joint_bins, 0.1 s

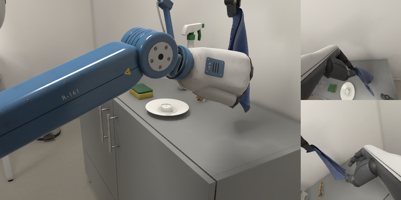R joints -25 34 24 126 42 -41 70, 608 -464 197, 61 60 -51, 70 -71 0, 16, tips 21 40 176, 28 96 178, 1 59 101, -16 57 94, -31 55 85. L joints 93 -22 -89 64 56 -100 114, 701 -370 354, 7 -12 -99, -87 -50 0, 0, tips 22 -55 178, 24 -76 179, 9 -64 89, -14 -60 79, -31 -60 72. Torso joints 483. Camera 133 -970 412, 44 82 -37, 88 -47 0

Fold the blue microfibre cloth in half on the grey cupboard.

131 126 125 129 124 126 129 27 128 128 128 128 128 128 128 128 129 127 128 128 128 128 128 128 128 128 128 128 128 128 0 128 128 128 128 128 128 128 128 128 128 128 128 128 128 128 128
